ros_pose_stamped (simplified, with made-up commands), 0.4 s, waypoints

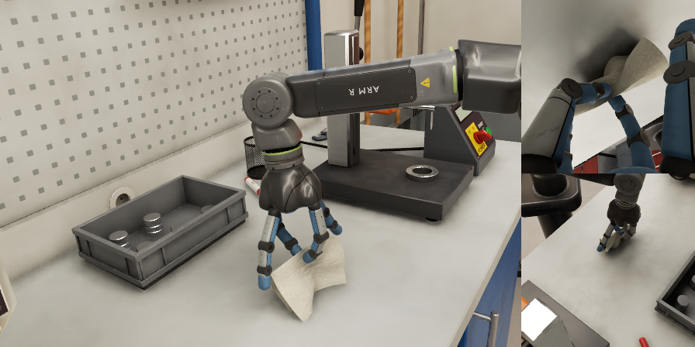R 274 -393 70, -10 12 -99, -63 76 16, 0, tips 0 -6 143, 96 0 143, 0 10 144, -90 0 145. Camera 384 225 474, -8 -92 -38, -99 13 -9
pose: {position: {x: 0.2736, y: -0.3931, z: 0.0698}, orientation: {x: 0.340, y: -0.937, z: -0.075, w: 0.024}}
gripper: {position: 0.0002}
thumb: {thumb_x: 0.0000, thumb_y: -0.0065, thumb_z: 0.1435}
index: {index_x: 0.0956, index_y: 0.0000, index_z: 0.1434}
middle: {middle_x: 0.0000, middle_y: 0.0097, middle_z: 0.1437}
ring: {ring_x: -0.0898, ring_y: 0.0000, ring_z: 0.1448}

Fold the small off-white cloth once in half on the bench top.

pose: {position: {x: 0.3065, y: -0.4336, z: 0.0324}, orientation: {x: 0.333, y: -0.920, z: -0.193, w: 0.068}}
gripper: {position: 0.0000}
thumb: {thumb_x: 0.0000, thumb_y: -0.0024, thumb_z: 0.1418}
index: {index_x: 0.1010, index_y: 0.0000, index_z: 0.1393}
middle: {middle_x: 0.0000, middle_y: 0.0027, middle_z: 0.1407}
ring: {ring_x: -0.0905, ring_y: 0.0000, ring_z: 0.1448}
